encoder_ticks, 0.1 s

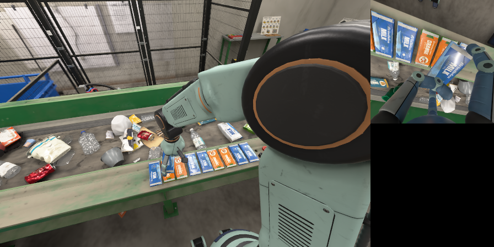R joints -25 12 117 -4 45 -52, 366 170 101, -1 0 -100, 19 98 0, 102, tips 0 26 96, 71 38 145, -60 36 147. Torso joints 286. Base. Camera 51 192 639, 69 -16 -71, -22 -97 0
1768,2189,3378,2000,2556,1460,102,0,26,96,71,38,145,-60,36,147,286,0,0,2048

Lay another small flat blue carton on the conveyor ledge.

1691,2244,3322,1993,2558,1473,87,0,25,96,64,38,147,-52,35,148,286,0,0,2048
